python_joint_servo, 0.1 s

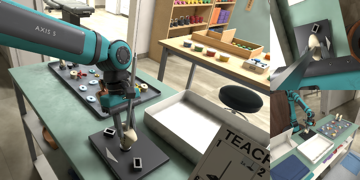R joints 1 -1 114 -26 67 -82, 624 -100 853, 2 -40 -92, -100 -2 -1, 35. Camera 337 -446 1268, 56 65 -52, 79 -60 10
arm.servo_j([0.020, -0.019, 1.996, -0.446, 1.169, -1.428])
arm.gripper.move(0.035)

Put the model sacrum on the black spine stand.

arm.servo_j([0.018, -0.017, 2.000, -0.440, 1.164, -1.427])
arm.gripper.move(0.025)
